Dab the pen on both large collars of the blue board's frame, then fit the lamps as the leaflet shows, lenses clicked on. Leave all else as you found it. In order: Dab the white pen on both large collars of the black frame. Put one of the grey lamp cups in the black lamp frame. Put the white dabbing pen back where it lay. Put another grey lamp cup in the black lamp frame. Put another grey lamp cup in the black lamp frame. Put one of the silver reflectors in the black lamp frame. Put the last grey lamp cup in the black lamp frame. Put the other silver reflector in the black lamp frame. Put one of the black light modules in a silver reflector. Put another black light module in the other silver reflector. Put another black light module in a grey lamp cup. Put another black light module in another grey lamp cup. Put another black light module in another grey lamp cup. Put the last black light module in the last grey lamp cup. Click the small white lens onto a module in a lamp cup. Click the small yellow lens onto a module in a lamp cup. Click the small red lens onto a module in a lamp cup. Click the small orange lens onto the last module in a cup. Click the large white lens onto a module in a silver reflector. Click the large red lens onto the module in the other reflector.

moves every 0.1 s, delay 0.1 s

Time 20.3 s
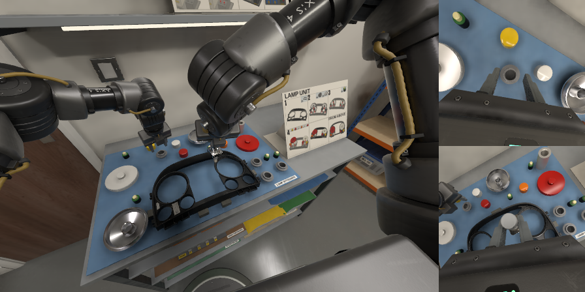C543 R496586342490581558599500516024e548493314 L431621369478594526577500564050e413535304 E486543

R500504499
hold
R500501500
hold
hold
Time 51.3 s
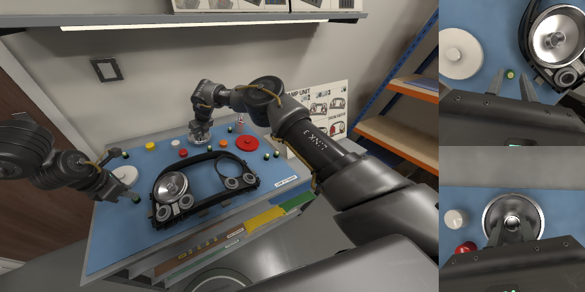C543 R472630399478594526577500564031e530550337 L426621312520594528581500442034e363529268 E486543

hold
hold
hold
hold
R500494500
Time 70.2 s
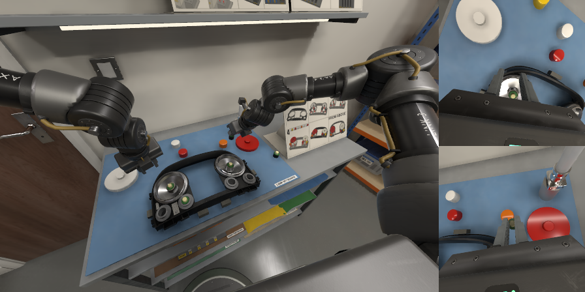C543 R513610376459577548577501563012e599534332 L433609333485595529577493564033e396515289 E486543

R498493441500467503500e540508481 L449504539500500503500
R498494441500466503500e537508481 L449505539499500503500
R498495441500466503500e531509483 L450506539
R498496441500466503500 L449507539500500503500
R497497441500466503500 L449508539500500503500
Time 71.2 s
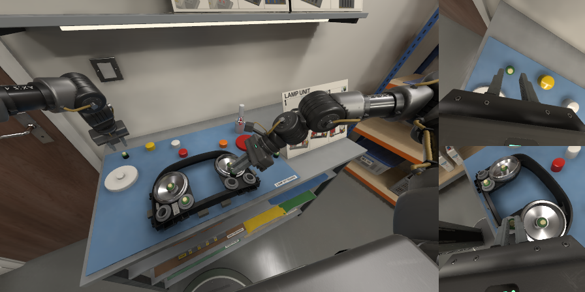C543 R511608324432573488486503599012e619542322 L389619366479594526577500564033e387533292 E486543

R500505494 L500508502
R500502499
R500501500 L501500500
hold
hold
hold
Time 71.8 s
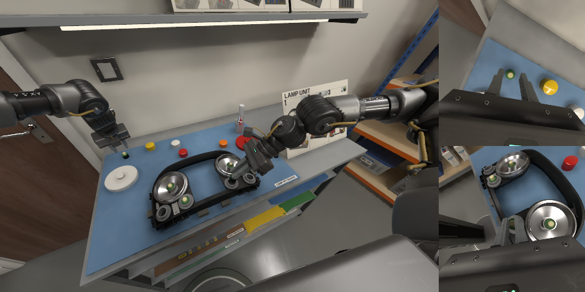C543 R511609323433573486483504599012e618542323 L389621366478594527577500563033e387534293 E486543

R499503500 L500505500
R498507500e496501503 L500510499
R498509500e497502503 L500514499
R498509500e498504503 L500513500
R499511500e498506503 L500510500
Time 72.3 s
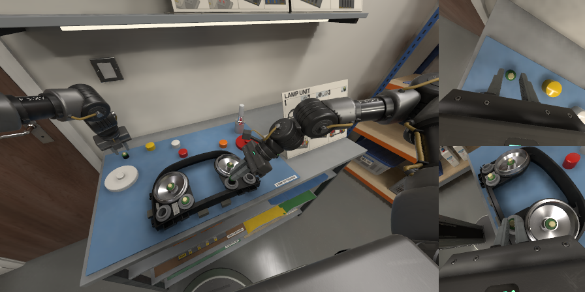C543 R511613323433573486484504599012e617544324 L389626366479594526577500564033e387537294 E486543

R499512499 L501505500500500500466
R499511499 L500502500
R499508500 L500501500
R499504500
hold
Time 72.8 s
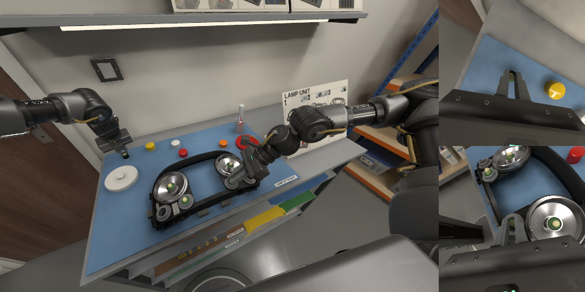C543 R510617323433572486483504599012e616546325 L389627366479594527577500564012e387538294 E486543

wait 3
R500501500
R500500500500500500515
hold
hold
R500499500
R500497500 L500500500
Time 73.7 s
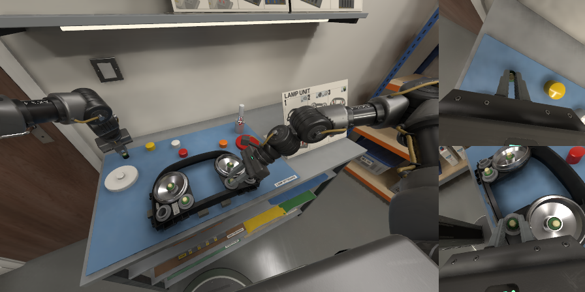C543 R510617323433572486483504599027e616546325 L389627366479594527577500564012e387538294 E486543

R501489500 L500495500
R504480502500501500506 L501488498500499500500
R514479510500507498500 L509477490499496500500
R523484517500514495500 L518470479499491499500
R531491523501520494500e520488480 L528473467498486497500
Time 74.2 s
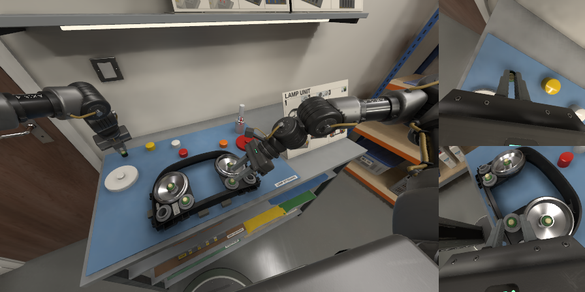C543 R515609326434574492493504600033e621542320 L393620362478594525573500568012e387532292 E486543

R534497527501522493500 L535481459497483496500
R535500528500523492500 L538488456497482496500e505481495
R534502529499524492500 L539490455498481496500e509477495
R535503528498524492500 L539492454498480495500e512475495
R535503528498524492500 L539493454498480495500e513477496
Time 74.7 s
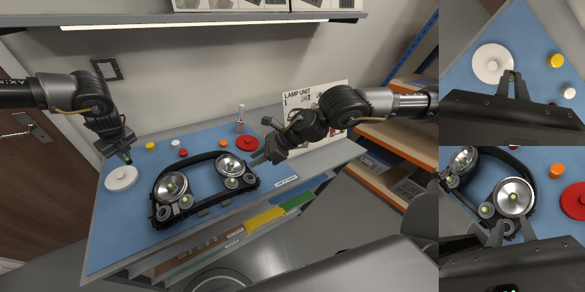C543 R533609340446582517534503594033e629538312 L411612341478596515548497588012e389521289 E486543

R535503529498524493500 L539495453498480495500e510483497
R535505529497523493500 L540496454498481494500e512483497
R535506529496524493500 L540497454499481494500e515482497
R534506528496524493500 L540497454499480495500e515485499
R535507528495524493500 L540498453499480495500e515490502
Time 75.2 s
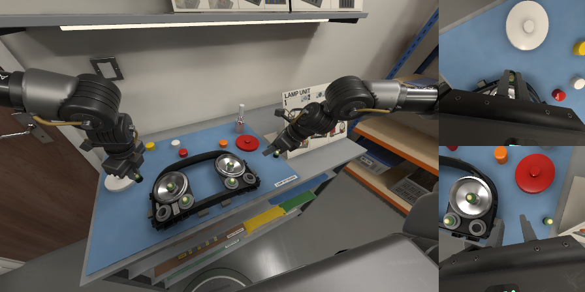C543 R551611355466589530570502572033e629536311 L431610317483598508515495599012e396512287 E486543

R535508529495523494500 L539499454500481495500e516493504
R532511527495522495500 L537502457500482495500e518495506
R528515523495520496500 L535504461500484496500
R519517515497513497500e493508509 L527507472500488497500
R510518508499506498500e497514507 L519511482500493498500
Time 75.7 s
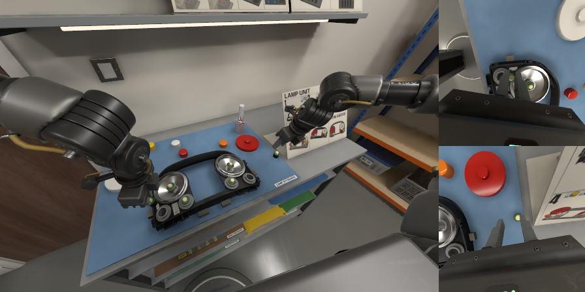C543 R566618367484594531590501543033e626537314 L449611298487599505486493599012e406510291 E486543

R503513503500502499500e500512504 L510510492499496498500
R500506501e500506502 L504506498
R499501500
L500501499
hold
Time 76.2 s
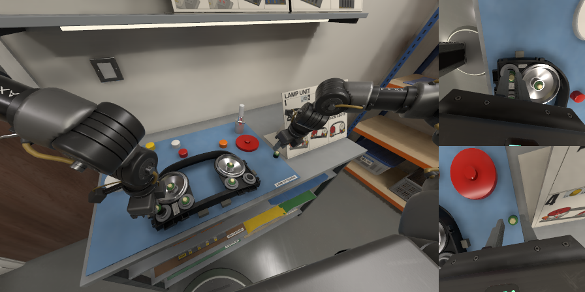C543 R567621368486594531591500541033e626540315 L452614296489599504483494598012e408512293 E486543

hold
hold
R499505499 L500504500
R498510499 L501507499
R499513500 L501509499
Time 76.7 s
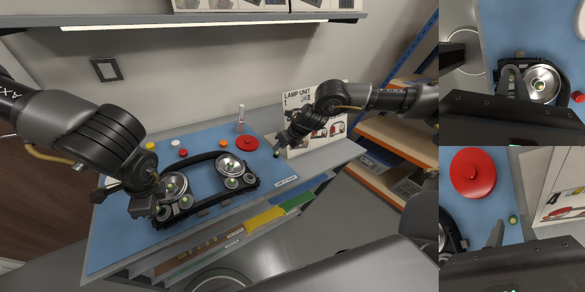C543 R566623368486594531591500541033e626541316 L452616296489599504483494598012e408513294 E486543

R500513500 L502510500
R500510500 L502511501
R500506500500500500466 L503512501
L502510501
L502508501
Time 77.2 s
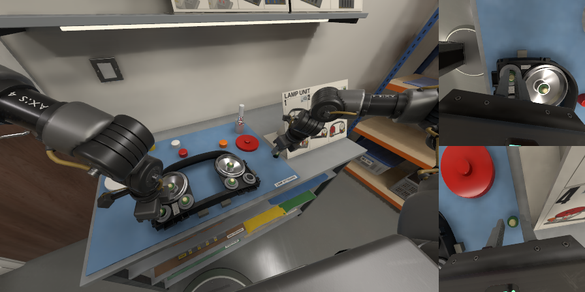C543 R566628368486594531591500541018e626543317 L453621296489599504483494598012e410518297 E486543

R500500500
hold
L500502500
L500502500500500500500
hold
hold
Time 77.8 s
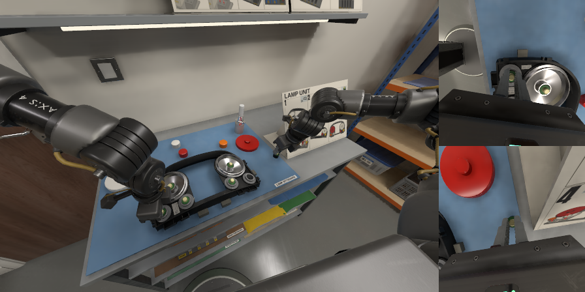C543 R566628368486594531591500541012e626543317 L453622296488599504483494598012e411519298 E486543

hold
L500501500
L499500500500500500516
hold
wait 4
L500498499
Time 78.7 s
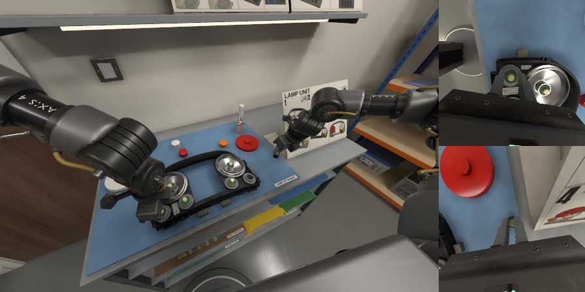C543 R566628368486594531591500541012e626543317 L453622296488599504483494598028e411519297 E486543

R500494499 L498489498
R499488499 L495479501500501500529
R495481494501497501500 L493475516500506501500
R489478489501493502500 L492477534499512503500e494485489
R483481482501489503500 L492484551498518504500e503492496
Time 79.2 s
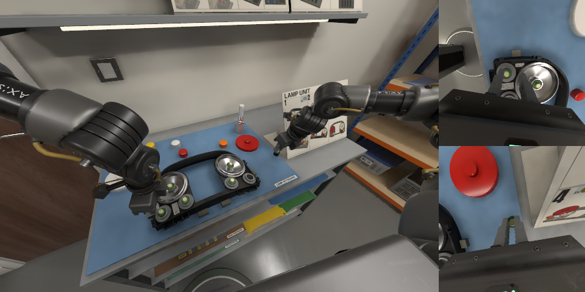C543 R564621366483593531589501545012e627541315 L451613303487599505491494599046e407512293 E486543

R478486478500486504500 L494491561499521505500e512499503
R475490475500485505500 L495497566500522505500e518504509
R474491474500484506500 L495499566500522506500e524506511
R473492474500483506500 L494500566501522506500e527508512
R473493473500483506500 L495501566501522505500e530510512
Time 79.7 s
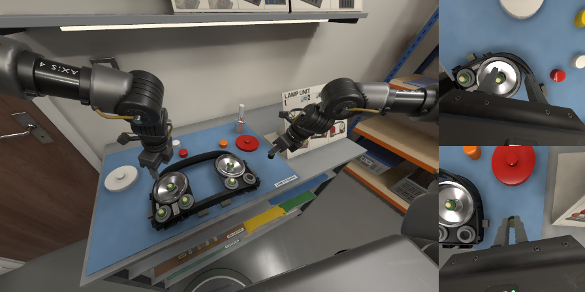C543 R552615353468591525574507567012e629540312 L447610335481598508529498596057e417514296 E486543

R473493473500483506500 L495503567502522505500e531512512
R473494473499483506500 L495505568503522505500e532518514
R473495473499483505500 L496506567503522505500e529527516
R473496473499483505500 L496507566503522505500e527537518
R474497475498484505500 L496511563504521505500e527546519
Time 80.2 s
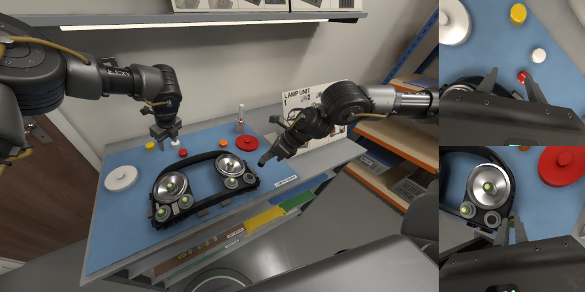C543 R538612340454588513549513586012e628540313 L445612369478596518563500578057e432525304 E486543

R477499477498485505500 L496515556504518504500e528550516
R482502483499489504500 L498519538503512503500e523543511
R488504488499493503500 L499520521502507502500e515533507
R494504494 L500515508
R497503498500499500500 L500509502
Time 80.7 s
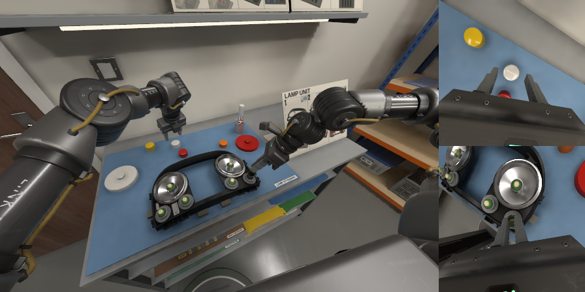C543 R530614332447585502533518593012e626541316 L444620386478594525577500564057e442545309 E486543

hold
hold
hold
hold
R500503499 L500508501
R500506498 L500515501
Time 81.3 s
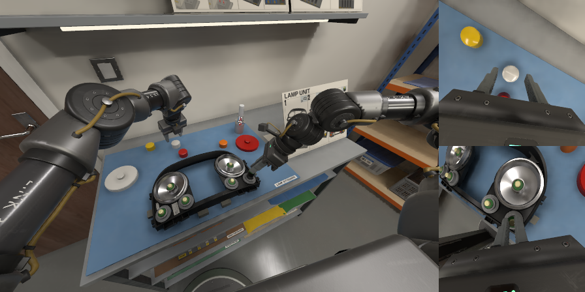C543 R530614332448585503533517593012e625542317 L444622386478594526577500564057e442546310 E486543

R499509498 L500521501500501500500
R499510499 L500520501
R498511499 L499515500
R497511499 L500507500500500500460e501509501
R497510499 L500503499500500500460e499508501
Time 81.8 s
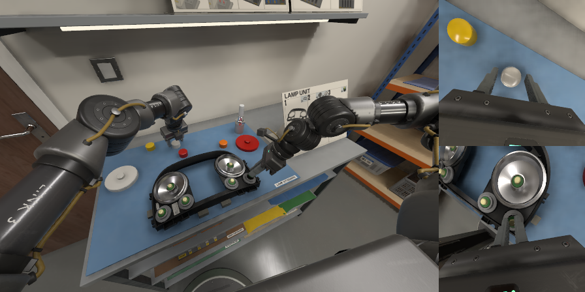C543 R529620331448585503533518593012e624545318 L444630386478594526577500563057e442552310 E486543

R498508499 L500501500500500500460e499504501
R499504499 L499500500500500500460
L500500500500500500490
L500500500500500500490
L500500500500500500490
hold
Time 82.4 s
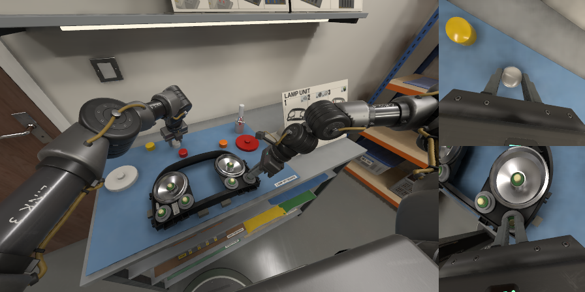C543 R529621331447585503533517593012e624545319 L444630386478594526577500563041e442552310 E486543

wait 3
R500500500500500500516
hold
hold
R499499500
L500499500
L500494500
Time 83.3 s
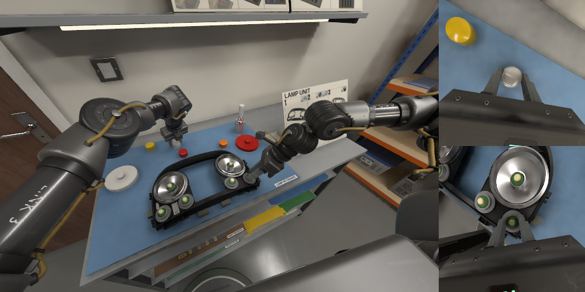C543 R528621331447585503533517593028e624545319 L444630386478594526577500563041e442552310 E486543

L500487499
L501476495
R501498500 L503469489
R503489500 L506471478500499499500
R502480503500500500529e501487495 L510476467501499498500
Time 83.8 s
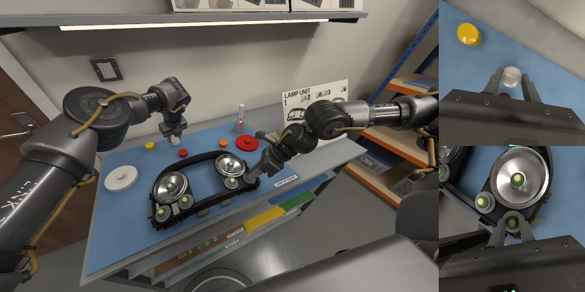C543 R529621331447585503533518593028e624545318 L445620384478594526577500563041e436542309 E486543

R488475509501500501500e490482504 L512481461501500498500e465465489
R470477516502500501500e475481516 L513485458500501498500e475464488
R454484522503500502500e460484527 L512490457500500498500e482468487
R445491525503500502500 L513493457500500498500e483476489
R442496526504500502500 L513494457500500498500e486480490
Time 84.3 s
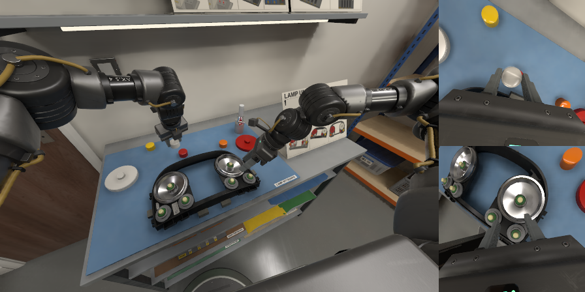C543 R516611338446584505533515593057e610536327 L451612364481594529577496563041e422525303 E486543

R440497526504501502500 L514494456499500498500e492477489
R441498525504501503500 L513495456499500498500e495479489
R440499524504501503500 L514496455500500498500e496484491
R441499525505501503500 L514497456500499498500e496489493
R440500526505501503500 L514497457500499498500e499490495
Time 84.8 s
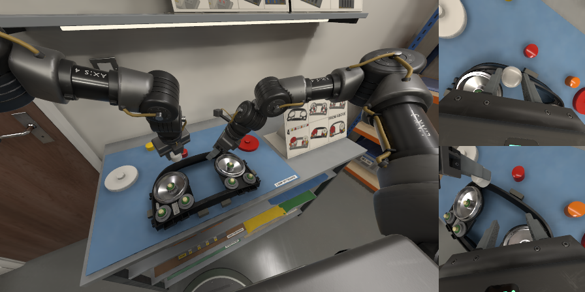C543 R486609351443581511533511594057e582535338 L458609342484594530577493563041e419516298 E486543

R441501525504501503500 L514499457500500498500e504487494
R441502525504501503500 L515499456500500498500e512480491
R442502525504501503500 L515500456499500498500e515481491
R441502525504501503500 L515500456499500498500e516486493
R441503525504501503500 L514502459500500498500e517491496
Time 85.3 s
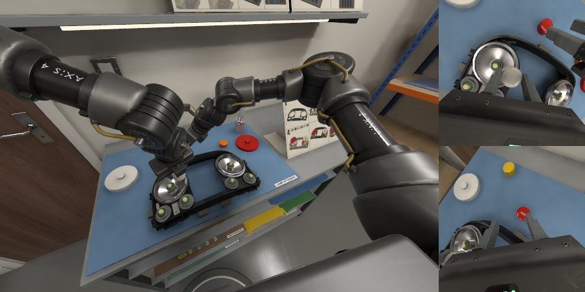C543 R455610364439578516534506594057e554540341 L465608320488594531577489563041e424508294 E486543

R440505525504501503500 L512504463
R440506526504501503500 L509507473500500499500
R442507525504501503500 L507509483
R446509524504501502500 L504508492
R451512521504501502500 L502505497
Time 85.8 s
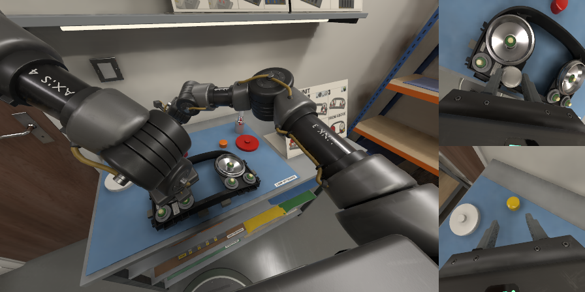C543 R425613376436574521534503594057e522549334 L470611306490594532577487563041e432508295 E486543

R465515515503501502500
R481517509 L500501500
R494513505
R500508503
R501504501
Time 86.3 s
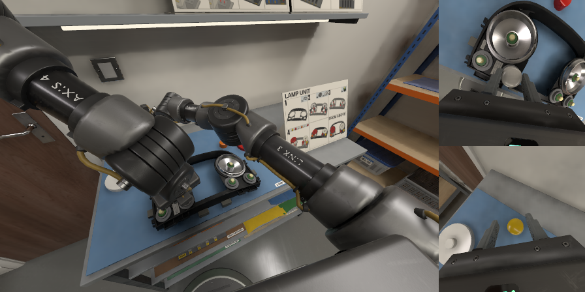C543 R413620381435572523535501594057e507559326 L471612305490594532577487563041e433508295 E486543

R500501500501500500500
hold
hold
hold
R500507500 L500505499
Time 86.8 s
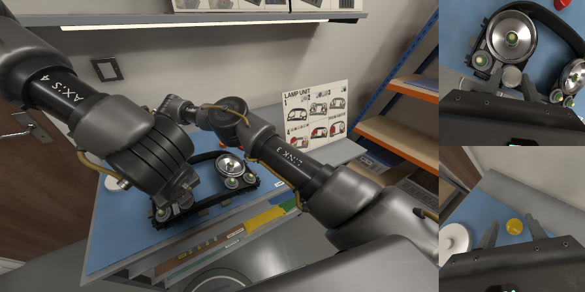C543 R413620382435572524535500594057e508559326 L471612305490594532577487563041e433508295 E486543

R500515499 L500510499
R500521498 L501512500
R500521500 L502511501
R500515500 L501509500
R500508499500500500460 L501508500
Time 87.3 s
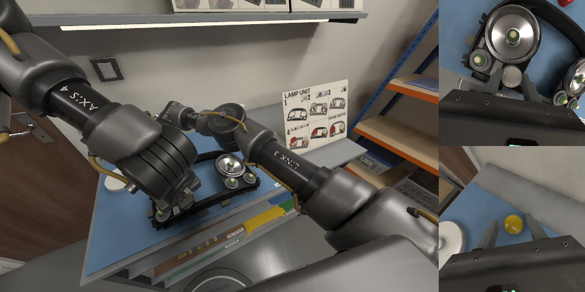C543 R412628381435572524535500594057e506565325 L471617305490594532576487563041e434512298 E486543

R500502500500500500460 L501508500
R500501500500500500460 L501507500
R500501501500500500460 L501508500
R500502501500500500490
R500502501500500500490
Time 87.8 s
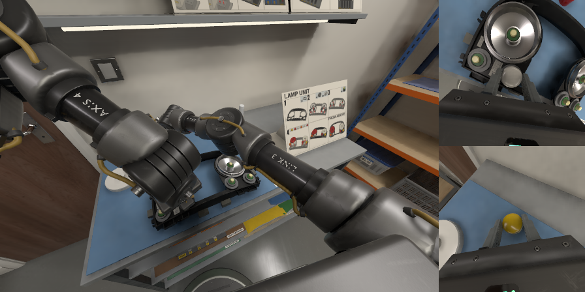C543 R412629381435572524535500594041e506565326 L471618306489594533576487563042e436514299 E486543

R500502501500500500490
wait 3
L500504500
L500502500499500499514
L500501500499500499510
hold
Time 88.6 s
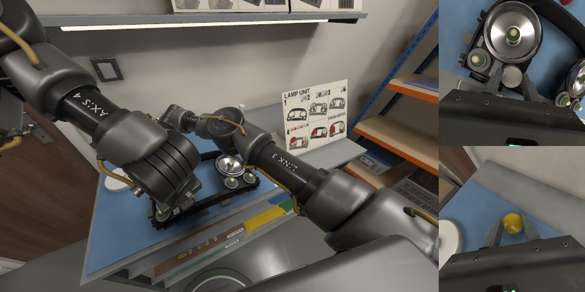C543 R412629381435572524535500594041e506565326 L471618305489594532576487563045e435514299 E486543

hold
R501501501 L499498500
R501496501 L498487500
R502488500 L497476501500501500505
R511474496 L495476509500507501500e480482488
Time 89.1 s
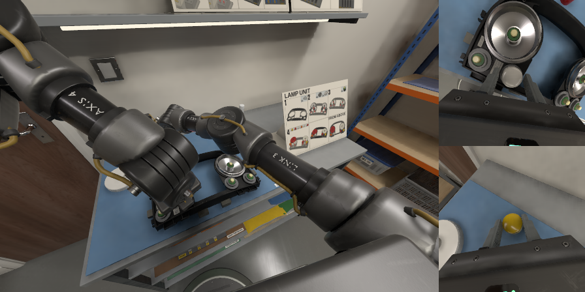C543 R413628381435572524535500594041e508563326 L471615305490594532576487563051e432510296 E486543

R523465490499499501500 L494484518499514501500e474492492
R540468484499498503500 L494493527499519502500e470503499
R552478479498496504500 L494498532499521502500
R558486476498495504500 L494500533500522502500
R560489475498495504500 L494500533500523502500
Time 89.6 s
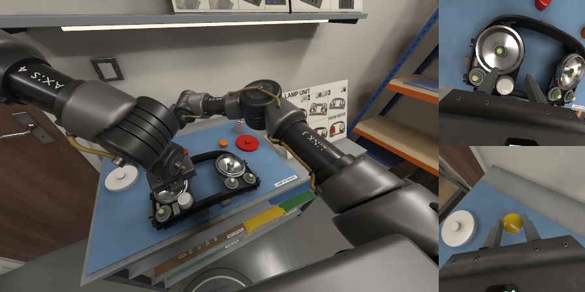C543 R430615374431569522532502595041e539550340 L468609317497595532591490540056e418511295 E486543

R560492473498496503500e572489509 L494501531501523502500
R560493473498496503500 L494501532501522502500
R561495474498496503500 L494502532501522502500
R561496475498495504500 L493502533501523502500
R561497475498495504500 L494503533501523501500e485511500
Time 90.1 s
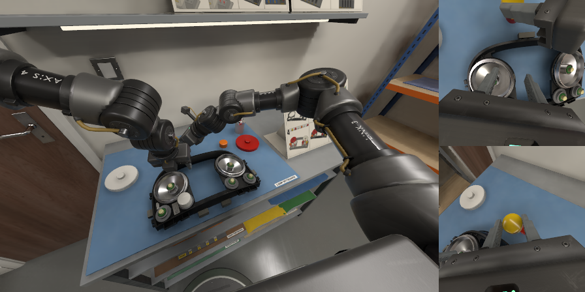C543 R461611361426566516526506596041e575547342 L465610334506595532600493501056e407518296 E486543

R560498474499495503500 L494503532501523501500
R560498474499496503500 L494503532501523502500
R560498474498496503500e566505474 L494503532502522502500
R561500474498496504500e565505468 L494504533502522501500
R561501474499495504500 L494505532502523501500
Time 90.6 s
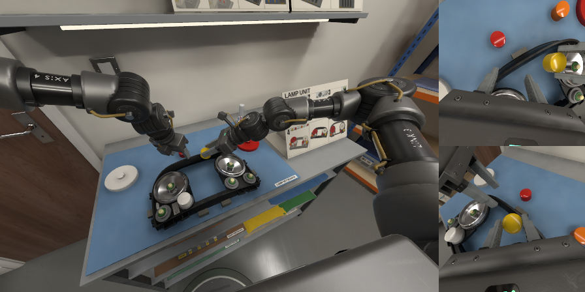C543 R491609349421561509519509598041e609550330 L461612350516594529592496461056e404523297 E486543

R561502473499495503500 L493507532502523501500
R560502474498495503500 L494507532502523501500
R557503475498496503500 L495509531502521501500
R552506477499496503500 L495511528502519501500
R538509482499497502500 L496514519502513501500
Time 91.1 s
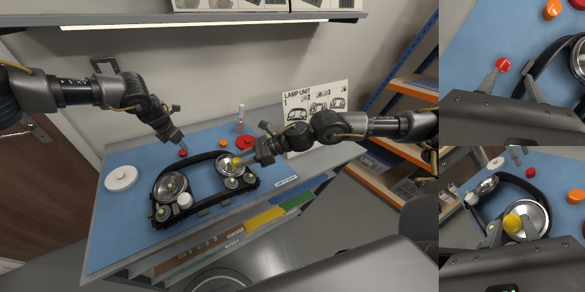C543 R521610336418556503511511599041e637556307 L458615367524594523570499429056e408530301 E486543

R523511487499498502500 L498515509501506500500
R510510493 L498512503
R503507497500499500500 L499507501
L500502500501500500500
hold
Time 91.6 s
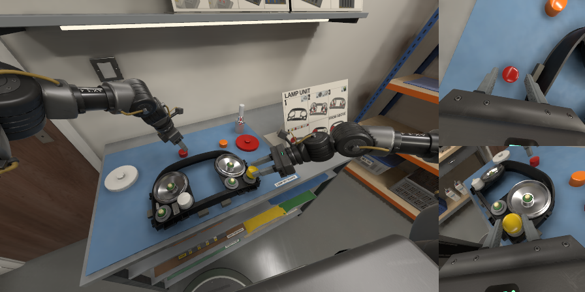C543 R530614331416555500508512599041e641558301 L458621370526594522564500423056e410534303 E486543

hold
hold
R499505500 L500506500
R498509499 L500514499
R497511499 L500520499
